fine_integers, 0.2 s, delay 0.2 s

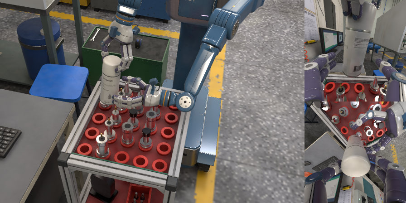R 629 -235 347, 30 -19 -94, 50 87 -1, 57, tips 0 -37 145, 12 36 146, -12 36 146. L 638 -202 242, -1 -100 1, -100 1 1, 95, tips 0 58 146, 12 -54 147, -12 -54 147. Camera 1460 45 1038, -70 -11 -70, -21 97 6
62917,-23519,34720,7163,27004,-1506,5651,0,-3728,14499,1151,3650,14618,-1151,3616,14623,63826,-20231,24173,12000,-12049,12007,9515,0,5780,14577,1152,-5445,14671,-1151,-5444,14671

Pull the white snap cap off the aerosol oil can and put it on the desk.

63617,-21030,34905,7125,27020,-1364,4196,0,-326,13399,1152,824,13920,-1152,887,13919,63938,-20636,24329,12001,-12065,12071,8917,0,5382,14577,1152,-4963,14669,-1151,-4963,14669
